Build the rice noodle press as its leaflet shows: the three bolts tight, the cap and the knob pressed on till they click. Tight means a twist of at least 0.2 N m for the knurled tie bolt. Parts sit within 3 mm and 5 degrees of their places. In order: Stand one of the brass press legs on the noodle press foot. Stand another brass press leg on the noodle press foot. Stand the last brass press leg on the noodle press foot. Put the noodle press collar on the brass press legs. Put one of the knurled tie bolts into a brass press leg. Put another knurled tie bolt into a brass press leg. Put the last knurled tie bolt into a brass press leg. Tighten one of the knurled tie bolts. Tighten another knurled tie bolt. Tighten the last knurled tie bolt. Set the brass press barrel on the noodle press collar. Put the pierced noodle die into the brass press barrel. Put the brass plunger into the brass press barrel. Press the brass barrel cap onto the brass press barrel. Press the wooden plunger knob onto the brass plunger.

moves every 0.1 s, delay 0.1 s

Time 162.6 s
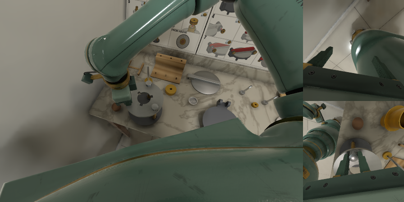C563 R477600299503600500484500599024e539519323 L441725229500600501597500526110e433607193 E485564

R500500500501541501500
R500500500501542501500
R500500500501542500500
R500500500501541500500
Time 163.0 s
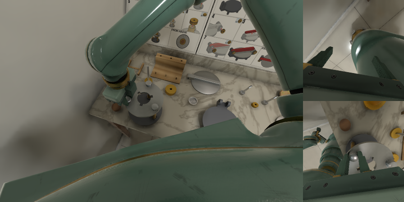C563 R477600299503600499549500587024e536511320 L441725229500600501597500526110e432607193 E485564

R500500500502541500500
R500500500502541500500
R501500500501541500500
R501500500501541500500
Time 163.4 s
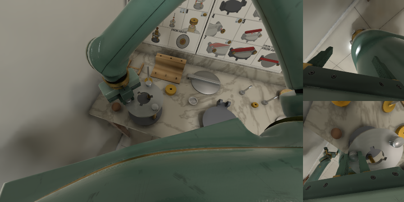C563 R477600299502600499586499551024e534506318 L441725229500600501597500526110e433607193 E485564

R501500500501541500500
R500499500501541500500
R500499500501541500500
R500499500501542500500
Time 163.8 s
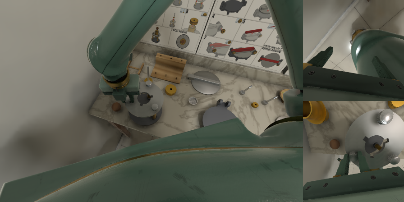C563 R478600299500600499599499486024e530498313 L441725229500600501597500526110e433607193 E485564

R500499500501541500500
R500499499501541500500
R500499499502541500500
R500499499501541500500
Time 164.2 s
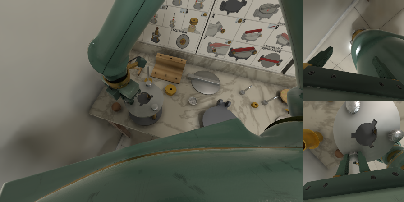C563 R478600299500600500579500439024e527494308 L441725229500600501597500526110e432607193 E485564

R500499500501532500500
R500499500501516500500
hold
hold
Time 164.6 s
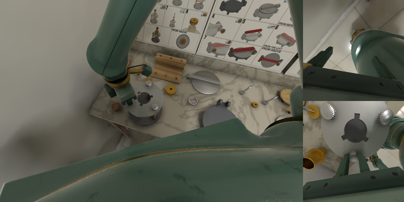C563 R478600299500600501551501414024e523489303 L441725229500600501597500526110e433607193 E485564

R500500500500500500514
hold
hold
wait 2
R500499499500486500500
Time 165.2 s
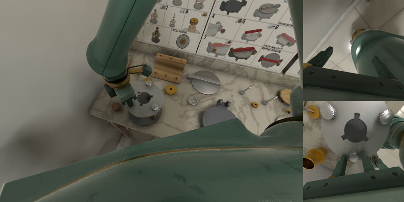C563 R478600299500600501551501414038e523489303 L441725229500600501597500526110e433607193 E485564

R501499499499463500500
R501500500499445499500
R501500501499439499500
R500500501499439499500
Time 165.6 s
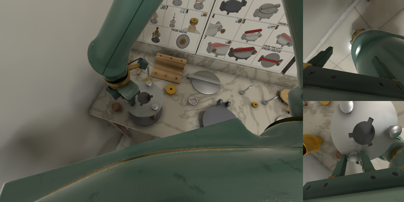C563 R478600299501600500584500446038e527493308 L441725229500600501597500526110e433607193 E485564

R500500500499439499500
R500500499499438499500
R500500499499438500500
R500500500499439500500
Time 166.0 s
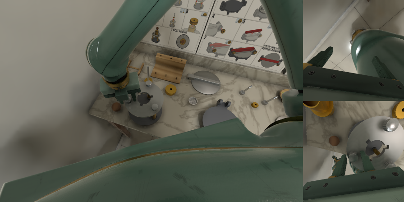C563 R478600299502600500590498543038e534506318 L441725229500600501597500526110e433607193 E485564

R500500500499439499500
R500500499499439499500
R499500499499439499500
R500500500499438499500
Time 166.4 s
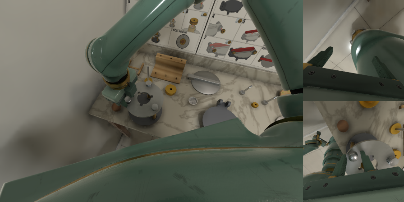C563 R477600299502600500534499594038e537513321 L441725229500600501597500526110e433607193 E485564

R500500500499438499500
R500500499500451500500
R500500499500475500500
hold
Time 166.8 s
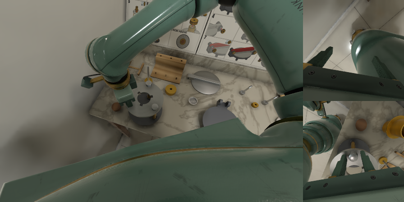C563 R477600299503600501454500589038e540521324 L441725229500600501597500526110e433607193 E485564

hold
R500500500500500500500
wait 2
R500499500500500500496
hold
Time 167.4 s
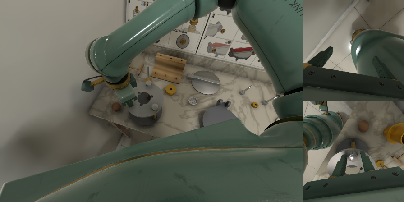C563 R477600299503600501448501586038e540522324 L441725229500600501597500526110e433607193 E485564

R500499500500500500496
hold
R500500499500500500496
hold
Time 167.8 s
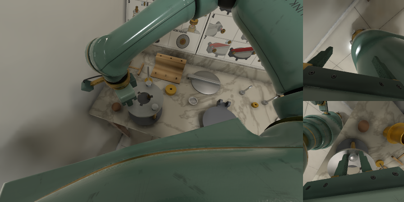C563 R477600299503600501448501586030e540522324 L441725229500600501597500526110e433607193 E485564

R501500500500500500496
hold
R501500500501500500496
hold
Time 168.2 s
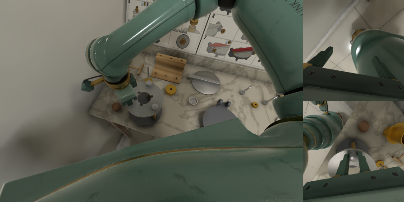C563 R477600299503600501448501586024e540522324 L441725229500600501597500526110e433607193 E485564

hold
R500499500500500500500
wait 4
R500499500500509500500
R500499500500525500500
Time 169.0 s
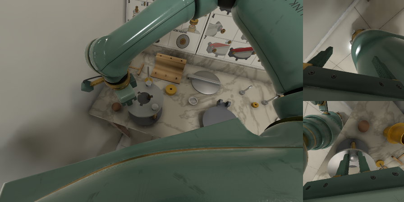C563 R477600299503600501449500586024e540522324 L441725229500600501597500526110e433607193 E485564

R500500500501537501500
R500500500501541501500
R500499500501541501500
R500499500501541500500
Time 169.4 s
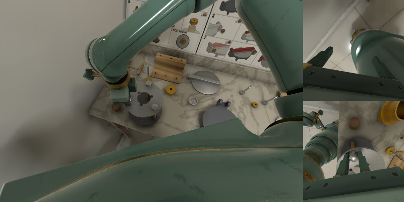C563 R477600299502600500506500600024e538515322 L441725229500600501597500526110e433607193 E485564

R501499500501541500500
R500500500500493500500
hold
hold
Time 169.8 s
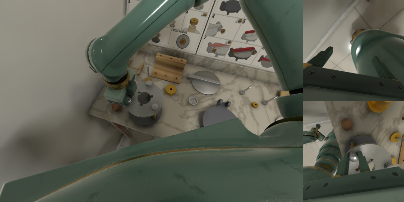C563 R477600299503600500518500598025e537513321 L441725229500600501597500526110e433607193 E485564

hold
hold
R500500500500500500514
hold
hold
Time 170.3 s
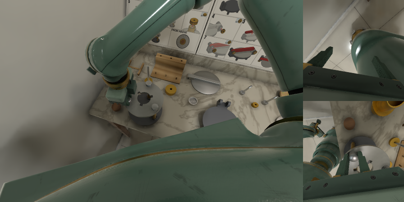C563 R477600299503600499516500599038e538515322 L441725229500600501597500526110e433607193 E485564

hold
hold
R500499499500487500500
R501499499499465500500
R501500500499449499500
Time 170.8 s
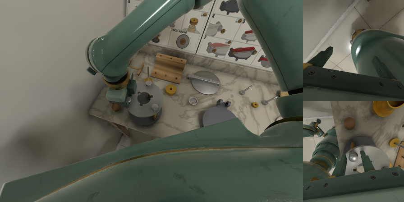C563 R477600299503600500509500600038e538515322 L441725229500600501597500526110e433607193 E485564

R501500501499444499500
R500500500499443499500
R500500499500454500500
R501500499500476500500
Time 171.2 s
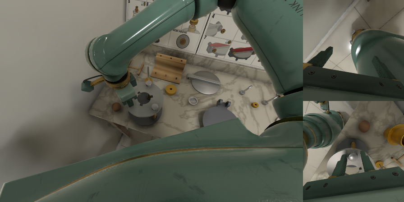C563 R477600299504600500437502578038e540523324 L441725229500600501597500526110e433607193 E485564

hold
R500500500
hold
hold
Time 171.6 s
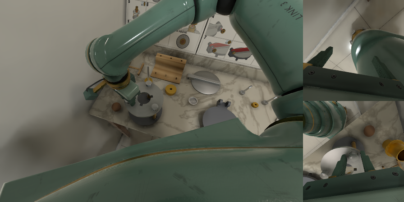C563 R477600298504600501422502563038e541525325 L441725229500600501597500526110e433607193 E485564

hold
R500499500500500500496
hold
hold
R500500499500500500496
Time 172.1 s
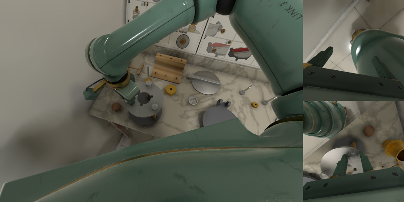C563 R477600299504600501422502563034e541525325 L441725229500600501597500526110e433607193 E485564

hold
R500500499500500500496
hold
R501500500500500500496
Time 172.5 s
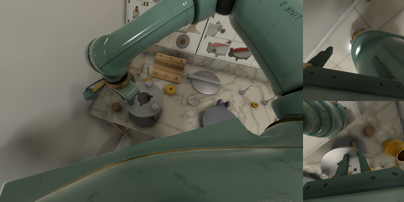C563 R477600298504600501422502563026e541525325 L441725229500600501597500526110e433607193 E485564

hold
R500500500500500500496
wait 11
R500500500500503500500
R500500500500507500500
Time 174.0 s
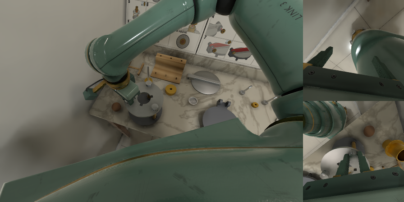C563 R477600298504600501422502563024e541525325 L441725229500600501597500526110e433607193 E485564

R500500500500510500500
R500500500501512500500
R500500500501512500500
R500499500500511500500
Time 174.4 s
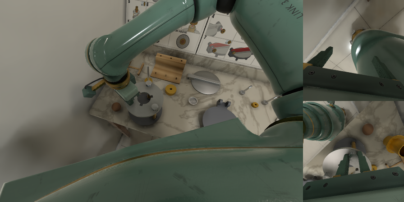C563 R477600298504600501430502572025e540524324 L441725229500600501597500526110e432607193 E485564

R500499500500510501500
R500499500500507501500
R500499500500505500500
R500499500500504500500
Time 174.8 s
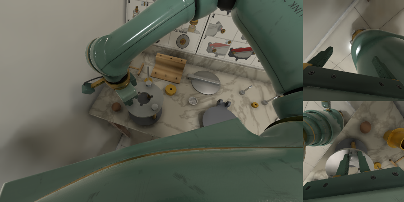C563 R477600299503600501441501581024e540522324 L441725229500600501597500526110e433607193 E485564

R500500500500499500500
hold
hold
hold
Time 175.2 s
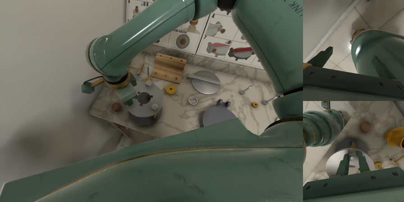C563 R477600299503600500441502581024e540522324 L441725229500600501597500526110e433607193 E485564

hold
R500500500500500500515
R500500500500500500514
hold
hold
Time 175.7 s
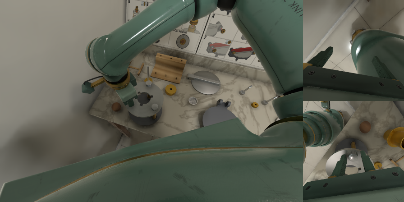C563 R477600299503600500441502581038e540522324 L441725229500600501597500526110e433607193 E485564

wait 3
R500499499500492500500
R500499499500477500500
R501500500499474500500
R501500500500485500500
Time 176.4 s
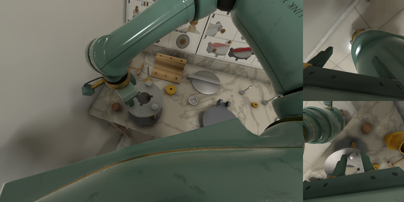C563 R477600298503600501430502572038e540524324 L441725229500600501597500526110e433607193 E485564

R500500500500496500500
hold
hold
hold
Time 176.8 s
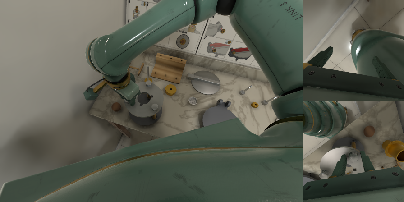C563 R477601298503600501421502562038e541525325 L441725229500600501597500526110e433607193 E485564

R500499500500500500462
hold
hold
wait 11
R500500500500502500500
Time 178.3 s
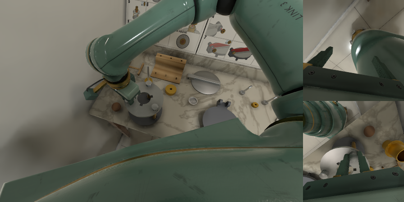C563 R477600298503600501421502561024e541525325 L441725229500600501597500526110e433607193 E485564

R500500500500507500500
R500500500500511500500
R500500500501512500500
R500500500501511500500
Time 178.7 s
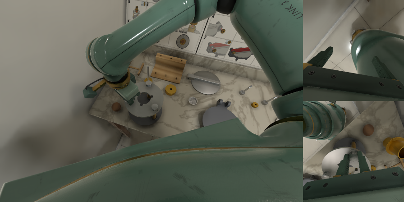C563 R477600299503600501429502570024e541524325 L441725229500600501597500526110e432607193 E485564

R500500500500509500500
R500500500500507500500
R500500500500505500500
R500500500500504500500
